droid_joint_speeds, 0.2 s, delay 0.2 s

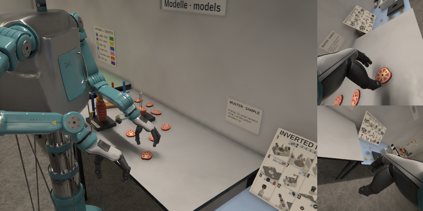R joints -11 71 -18 121 27 -47 51, 367 -370 180, 1 0 -100, 100 0 1, 65, tips 15 7 125, 21 87 126, 4 87 125. L joints 16 2 -47 83 -15 -65 47, 426 10 72, 1 1 -100, -100 9 -1, 61, tips 15 -9 124, 21 -85 126, 4 -85 125. Torso joints 493. Base. Camera 590 -1065 750, -9 91 -41, 99 10 0

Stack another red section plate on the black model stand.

[0.00, 0.00, 0.00, -0.01, 0.00, 0.01, 0.00, 0.32, 0.000, 0.000, 0.000, 0.000, 0.000, 0.000, 0.000, 0.000, 0.000, 0.01, -0.05, 0.00, -0.22, -0.07, 0.17, 0.07, 0.37, 0.000, 0.000, 0.000, 0.000, 0.000, 0.000, 0.000, 0.000, 0.000, 0.000, 0.000, 0.000, 0.00]
